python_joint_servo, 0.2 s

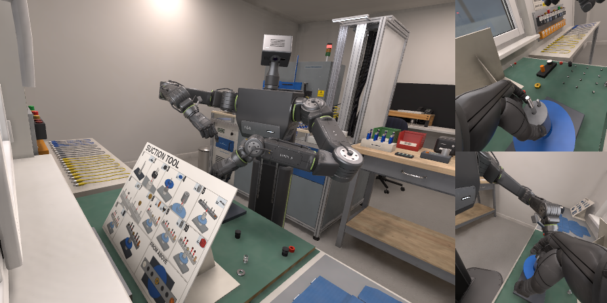R joints 101 61 -99 122 131 -59 -17, 351 -109 1062, -44 12 -89, 26 97 0, 39, tips 13 4 104, 13 75 105, 5 37 62, -8 33 55, -18 33 50. L joints 55 39 -70 116 65 -56 35, 424 -8 929, -27 -28 -92, -73 69 0, 27, tips 13 -11 105, 12 -63 105, 5 -38 53, -9 -36 47, -18 -35 43. Torso joints 736. Base. Camera 1116 444 1273, -82 -50 -27, -54 84 8
right.servo_j([1.755, 1.063, -1.721, 2.123, 2.281, -1.026, -0.293])
right.gripper.move(0.039)
right.move_thumb(0.013, 0.004, 0.104)
right.move_index(0.013, 0.075, 0.105)
right.move_middle(0.005, 0.037, 0.062)
right.move_ring(-0.008, 0.033, 0.055)
right.move_little(-0.018, 0.033, 0.050)
left.servo_j([0.960, 0.681, -1.219, 2.028, 1.129, -0.971, 0.609])
left.gripper.move(0.027)
left.move_thumb(0.013, -0.011, 0.105)
left.move_index(0.012, -0.063, 0.105)
left.move_middle(0.005, -0.038, 0.053)
left.move_ring(-0.009, -0.036, 0.047)
left.move_little(-0.018, -0.035, 0.043)
torso.move(0.736)
base.move(0.000, 0.000, 0.000)

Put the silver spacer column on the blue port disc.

right.move_thumb(0.013, 0.005, 0.104)
right.move_index(0.013, 0.074, 0.105)
right.move_ring(-0.008, 0.034, 0.055)
right.move_little(-0.018, 0.033, 0.049)
left.servo_j([0.960, 0.680, -1.220, 2.028, 1.129, -0.972, 0.610])
left.gripper.move(0.025)
left.move_thumb(0.013, -0.010, 0.105)
left.move_middle(0.005, -0.037, 0.053)
